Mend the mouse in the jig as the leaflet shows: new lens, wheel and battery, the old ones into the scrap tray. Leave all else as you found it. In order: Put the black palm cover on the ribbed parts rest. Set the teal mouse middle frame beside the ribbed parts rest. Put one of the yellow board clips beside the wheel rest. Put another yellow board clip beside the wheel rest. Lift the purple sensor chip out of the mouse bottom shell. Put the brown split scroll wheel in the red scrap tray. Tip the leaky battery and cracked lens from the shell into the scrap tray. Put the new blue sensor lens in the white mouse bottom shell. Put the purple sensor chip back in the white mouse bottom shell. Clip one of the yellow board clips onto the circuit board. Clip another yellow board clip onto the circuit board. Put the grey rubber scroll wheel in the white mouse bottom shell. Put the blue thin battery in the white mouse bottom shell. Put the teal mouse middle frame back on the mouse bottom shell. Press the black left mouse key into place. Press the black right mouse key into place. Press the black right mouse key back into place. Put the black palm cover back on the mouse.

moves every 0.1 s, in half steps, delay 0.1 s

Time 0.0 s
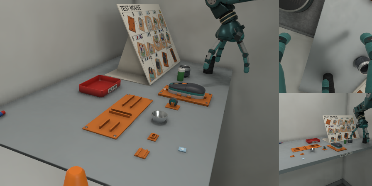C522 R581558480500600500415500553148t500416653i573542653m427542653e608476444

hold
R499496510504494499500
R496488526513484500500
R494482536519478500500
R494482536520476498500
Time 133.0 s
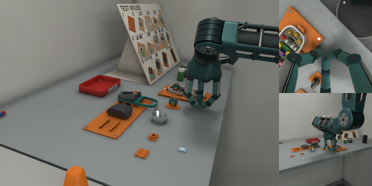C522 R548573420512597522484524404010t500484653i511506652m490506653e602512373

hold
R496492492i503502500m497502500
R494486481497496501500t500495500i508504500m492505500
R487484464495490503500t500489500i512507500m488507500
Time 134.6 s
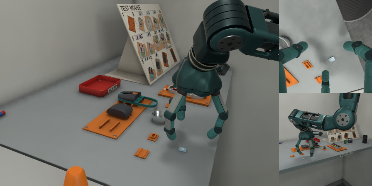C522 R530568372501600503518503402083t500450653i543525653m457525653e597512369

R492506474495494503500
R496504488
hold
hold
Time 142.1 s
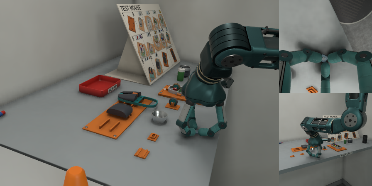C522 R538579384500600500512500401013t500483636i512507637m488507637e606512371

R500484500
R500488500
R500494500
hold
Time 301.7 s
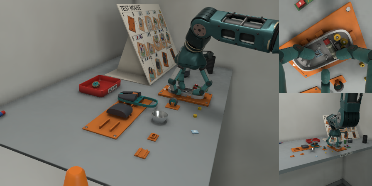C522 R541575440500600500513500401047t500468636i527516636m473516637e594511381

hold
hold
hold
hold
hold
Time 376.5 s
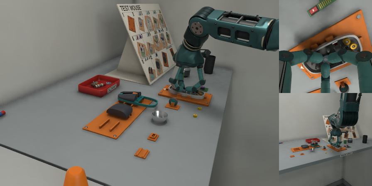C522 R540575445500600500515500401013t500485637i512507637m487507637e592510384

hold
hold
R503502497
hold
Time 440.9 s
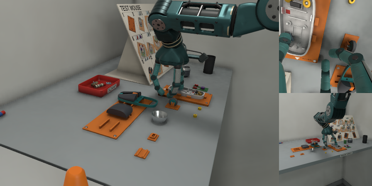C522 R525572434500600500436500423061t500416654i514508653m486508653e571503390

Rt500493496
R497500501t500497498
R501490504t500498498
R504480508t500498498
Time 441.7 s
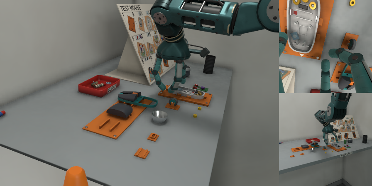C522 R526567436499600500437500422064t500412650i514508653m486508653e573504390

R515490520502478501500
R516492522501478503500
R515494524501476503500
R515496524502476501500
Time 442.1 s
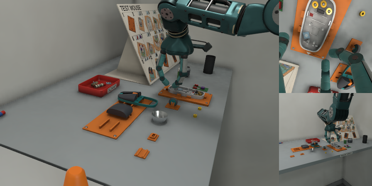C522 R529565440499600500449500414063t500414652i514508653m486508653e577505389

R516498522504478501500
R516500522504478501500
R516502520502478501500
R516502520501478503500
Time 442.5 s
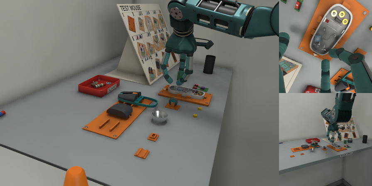C522 R532564445498600502465501406062t500414652i514508653m486508653e581507389

R515504520501478503500
R513504519502478501500
R510504514502478501500
R509506509502478501500
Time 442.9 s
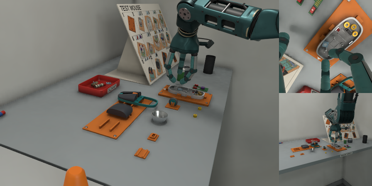C522 R535565449496600502482501402062t500414652i514508653m486508653e585508389

R508506507501482503500
R504504506501488503500
R501502503502494501500
hold
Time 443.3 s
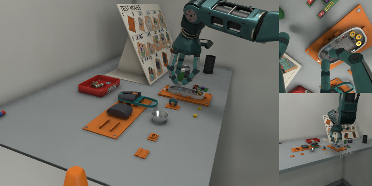C522 R537566451495600502495502400062t500414652i514508653m486508653e588509388

hold
R500500500
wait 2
Rt500505500i504502499m496502499
Rm494504501
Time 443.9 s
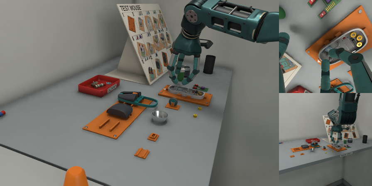C522 R537566451495600503496503400062t500414652i514508653m486508653e588509388

Rt500506501i504502500m492505503
Rt500509501m491505503
Rt500509501m492505502
Rt500508500m493504501
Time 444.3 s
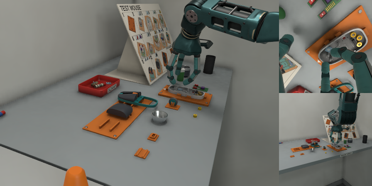C522 R537566451495600503496503400066t500424653i518510652m477513655e588509388

Rt500508500m493504501
Rm493504500
Rm494504500
Rm494504500
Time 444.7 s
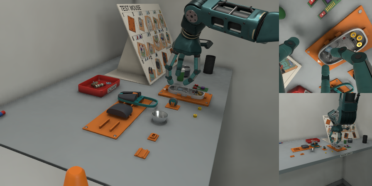C522 R537566451495600503496503400066t500433653i518510652m469518656e588509388

Rm493504500
Rm493504500
Rm493504500
Rm493504499
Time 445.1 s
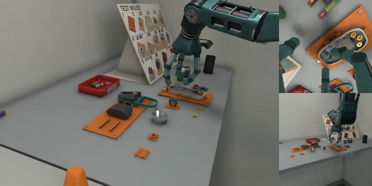C522 R537566451495600503496503400071t500434653i518510652m461522656e588509388

Rm494504499
Rm494504499
Rm493504499
Rm493504499
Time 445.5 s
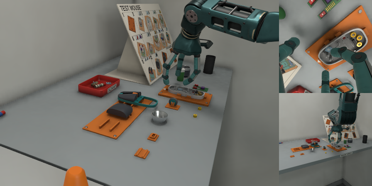C522 R537566451495600503496503400077t500434653i518510652m454527655e588509388

Rm493504499
Rm494504498
Rm495503498
hold
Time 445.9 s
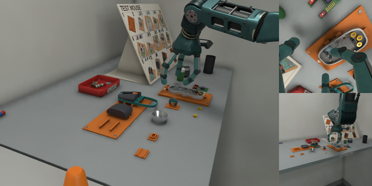C522 R537566451495600503496503400083t500434653i518510652m446531653e588509388

hold
hold
R500504500t500499500
R500510500
R500510500
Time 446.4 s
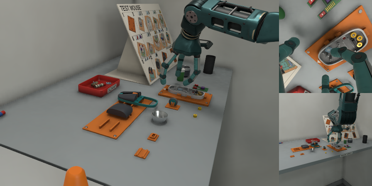C522 R537567451495600503496502400085t500433653i518510652m444532652e588509388

R500510500
R500510500
R500508500
R500508500
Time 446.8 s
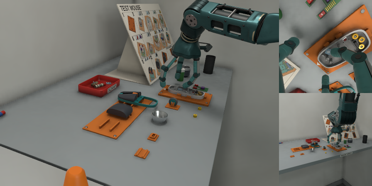C522 R537569451495600503496502400085t500433653i518511652m444532652e588509388

R500508500
hold
R500502500
hold
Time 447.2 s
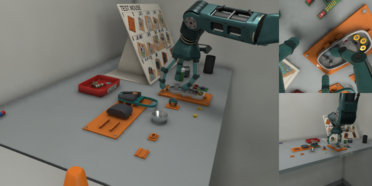C522 R537571451495600503496503400085t500433653i518511652m444532652e588509388

R501502498
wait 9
R499502502
hold
hold
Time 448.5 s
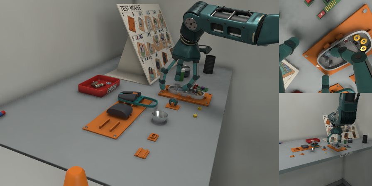C522 R537571451495600503496502400085t500433653i518510652m444532652e588509388

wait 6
R501502498
hold
R501502498
Ri502501500
R500502500
Ri503502500
Ri504502501
Ri504502502
Ri503502501
R503502499i502501501
Ri501501501
Ri500500501
hold
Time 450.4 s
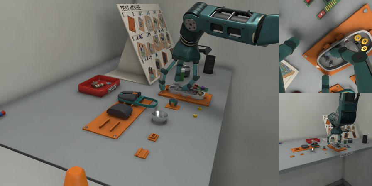C522 R537572451495600503496502400085t500433653i518510652m444532652e588509388

Ri501501501
Ri498499500
hold
Ri498499500
Ri498499500
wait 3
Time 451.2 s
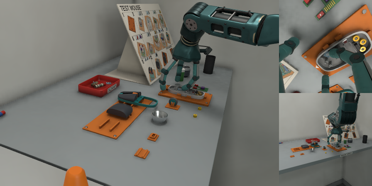C522 R537572451495600503496502400083t500433653i515509652m444532652e588509388

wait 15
R497500501
hold
R496500501i499499500
hold
R497500501i498499500
hold
hold
hold
hold
R498500499
hold
R500500500
R500498500
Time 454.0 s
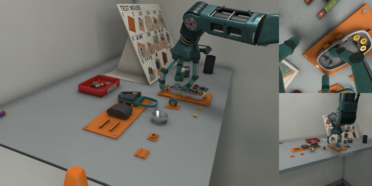C522 R537571451495600503496502400084t500433653i516509653m444532652e588509388

Ri498499500
Ri498499500
R500498500
hold
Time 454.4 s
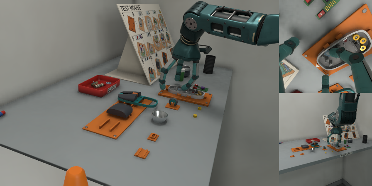C522 R537571451495600503496502400084t500433653i516509654m444532652e588509388

R497498501
Ri498499500
hold
R500500500
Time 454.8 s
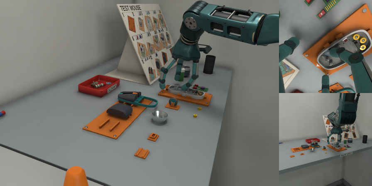C522 R537571451495600503496502400084t500433653i516509654m444532652e588509388

hold
hold
Ri498499500
hold
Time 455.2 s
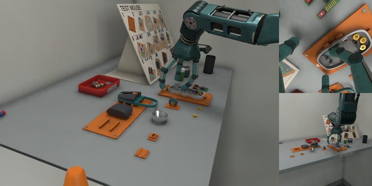C522 R537571451495600503496502400084t500433653i516509655m444532652e588509388

hold
hold
hold
R498498499i498499500
hold
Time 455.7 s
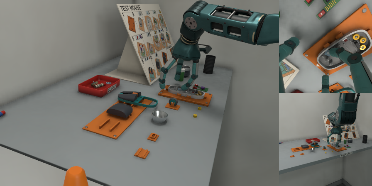C522 R537571451495600503496502400084t500433653i516509655m444532652e588509388

R500496500
hold
hold
Ri498499500
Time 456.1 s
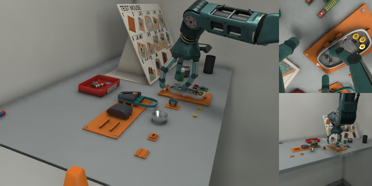C522 R537570451495600503496503400084t500433653i516509656m444532652e588509388

hold
Ri498499500
hold
hold
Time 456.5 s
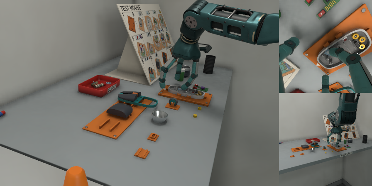C522 R537570451495600503496502400083t500433653i515509656m444532652e588509388

hold
Ri498499500
hold
hold
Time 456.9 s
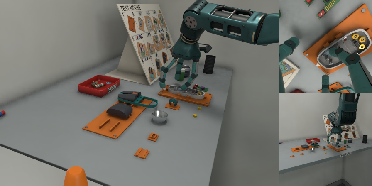C522 R537570451495600503496502400083t500433653i515509657m444532652e588509388

hold
hold
R500498500501500503500i498499500
R500498500503500505500
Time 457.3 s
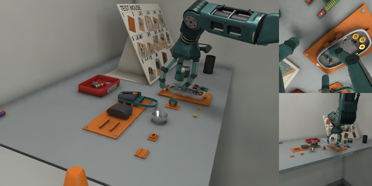C522 R537570451495600503496503400083t500433653i515509657m444532652e588509388

R501498498503500505500
R501498498503500505500
R500498500504500506500
R503498499504500506500
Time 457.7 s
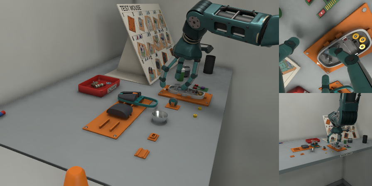C522 R537569451491599505496504400083t500433653i515509658m444532652e590509386

R503498499503500505500
R500498500503500505500i498499500
R500500500504500506500
R501500498504500506500
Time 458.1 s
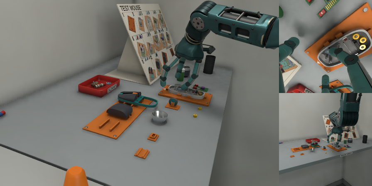C522 R537569451487599507496507400083t500433653i516509658m444532652e592510384

R503498499503500505500
R500498500503500505500
R500500500
hold
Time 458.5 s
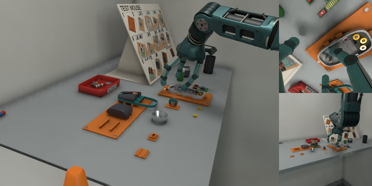C522 R537569451483598510495509401083t500433653i515509658m444532652e594511383

hold
hold
Ri498499500
hold
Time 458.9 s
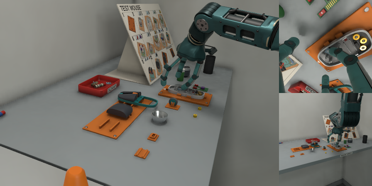C522 R537569451483598510495509401083t500433653i515509658m444532652e594511382

hold
hold
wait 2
R498498499
hold
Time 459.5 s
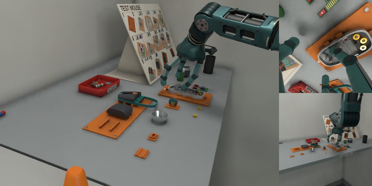C522 R537569451483598510495509401083t500433653i515509659m444532652e594511382

R500498500
R500498500
hold
R501498498
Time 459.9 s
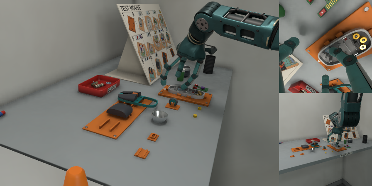C522 R537568451483598510495509401083t500433653i514508659m444532652e594511382

hold
hold
hold
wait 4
Rt500502499
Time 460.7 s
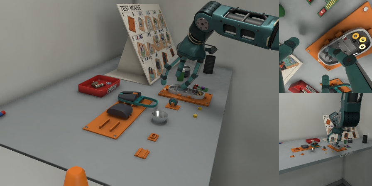C522 R537568450483598510495509401081t500434652i514508659m444532652e594511382

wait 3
Ri508505499
Ri508505499
hold
Ri506503498
Ri502501498
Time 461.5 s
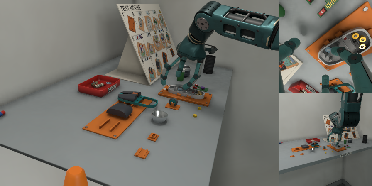C522 R537568450483598510495509401086t500435652i520512658m444532652e594511382

Ri500500497
Ri497498496
Ri497498497
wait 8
R499502502499500497500
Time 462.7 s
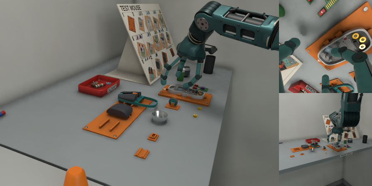C522 R537568450483598510495509401085t500435652i519511652m444532652e594511382

R499504504497500495500
R499504504496500492500
R497504503496500492500
R497504503496500494500
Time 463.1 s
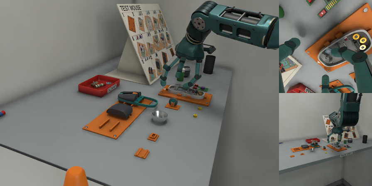C522 R537569451487599508496507400085t500435652i519511652m444532652e592510384

R499504502496500494500
R500504500496500494500
R500504500
R500504500499500497500
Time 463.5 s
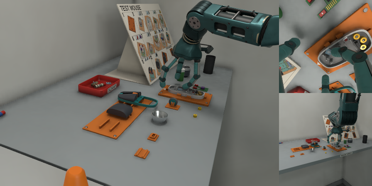C522 R537570451491600505496504400085t500435652i519511652m444532652e590509386

R499504502
hold
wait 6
R501502498
hold
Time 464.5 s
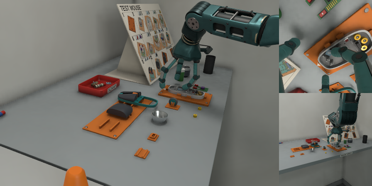C522 R537570452492600504496504400085t500435652i519511652m444532652e589509387

R500502500
R500502500
R500504500
hold
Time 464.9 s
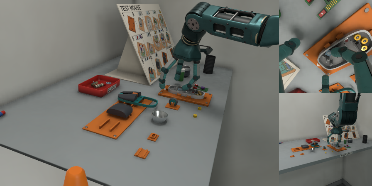C522 R537571451492600504496504400085t500435652i519511652m444532652e589509387

hold
Ri501501501
Ri502501501
Ri503502502
hold
Ri504502502
hold
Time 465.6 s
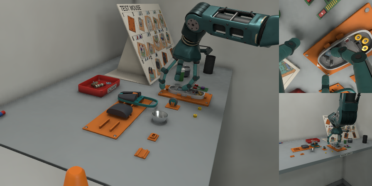C522 R537571451492600504496504400084t500435652i519511653m444532652e589509387

hold
Ri503502500
R500502500
hold
R497502501
Ri502501500
R497502501i501501501
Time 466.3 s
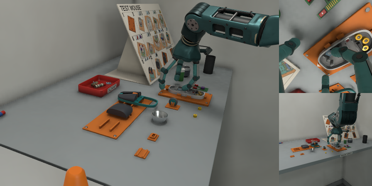C522 R536571452492600504496504400085t500435652i520511652m444532652e589509387

Ri500500501
Ri499499502
Ri498499502
Ri497498501
hold
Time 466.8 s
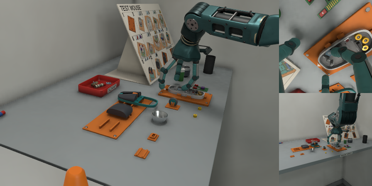C522 R536571452493600504496504400084t500435652i519511653m444532652e588509387

hold
Ri499500498
Ri500500497
Ri501501497
Ri501501498
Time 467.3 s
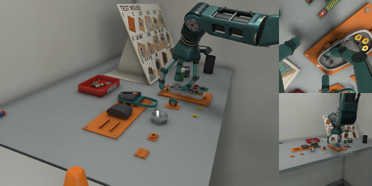C522 R536571452493600504496504400084t500435652i519511652m444532652e588509387

Ri501500499
Ri500500501
Ri497498502
R498500499i493496501
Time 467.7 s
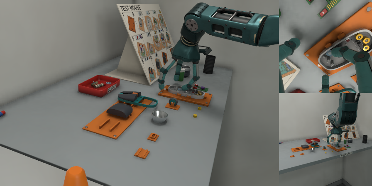C522 R536571452492600504496504400085t500435652i520511651m444532652e588509387

Ri492495501
Ri493496501
hold
Ri496498498
